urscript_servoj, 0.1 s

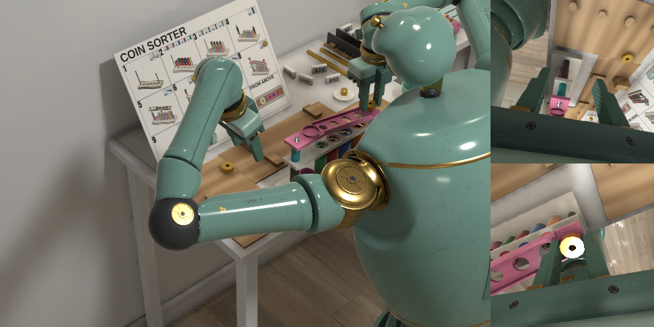R joints 124 36 -86 131 -105 112 70, 372 -111 151, 0 0 -100, -17 -98 0, 28. L joints 128 76 -80 130 162 -113 9, 373 250 210, 1 -34 -94, 100 0 0, 55. Torso joints 184. Base. Camera -605 1068 1241, 59 -49 -64, -64 -77 0
servoj([2.1728, 0.6219, -1.4961, 2.2872, -1.8397, 1.9500, 1.2196]) # right
rq_move(190) # right
servoj([2.2365, 1.3229, -1.3994, 2.2773, 2.8263, -1.9649, 0.1486]) # left
rq_move(128) # left
set_torso([0.184])
set_base([0.000, 0.000, 0.0000])

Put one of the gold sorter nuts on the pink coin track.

servoj([2.1441, 0.6247, -1.4665, 2.2938, -1.8681, 1.9782, 1.5729]) # right
rq_move(201) # right
